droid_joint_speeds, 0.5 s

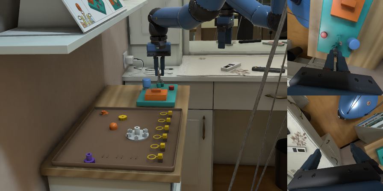R joints 35 -6 118 0 -112 -35, 334 -391 157, 0 0 -100, 0 100 0, 94. L joints -36 32 52 0 -85 -31, 518 -96 84, 0 1 -100, 91 41 0, 13. Torso joints 845. Base. Camera -92 1110 481, 47 -81 -34, -87 -48 -5

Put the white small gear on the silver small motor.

[0.00, 0.00, 0.00, 0.00, 0.00, 0.00, 0.00, 0.00, 0.03, -0.15, 0.00, 0.12, 0.00, 1.00, 0.000, 0.000, 0.000, 0.000]
